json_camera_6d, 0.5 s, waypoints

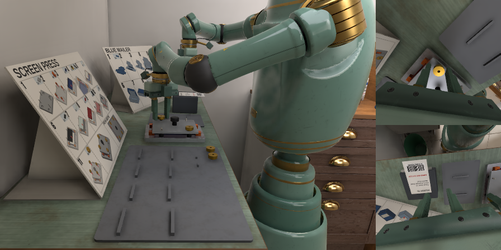R -1 -202 1173, -5 95 31, 19 31 -93, 40. L -96 -33 986, -4 95 31, 81 -15 57, 36. Base. Camera 334, 5 -95 -31
{"right": {"position": [-0.001, -0.202, 1.173], "rotation": [0.982, -0.015, 0.190, 0.185, 0.315, -0.931], "gripper": 0.040}, "left": {"position": [-0.096, -0.033, 0.986], "rotation": [-0.583, -0.276, 0.764, 0.811, -0.146, 0.566], "gripper": 0.036}, "base": [0.000, 0.000, 0.000]}

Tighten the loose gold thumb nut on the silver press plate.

{"right": {"position": [-0.001, -0.202, 1.173], "rotation": [0.982, -0.015, 0.190, 0.185, 0.315, -0.931], "gripper": 0.040}, "left": {"position": [-0.094, -0.034, 0.986], "rotation": [-0.994, -0.013, -0.113, -0.103, -0.312, 0.944], "gripper": 0.036}, "base": [0.000, 0.000, 0.000]}
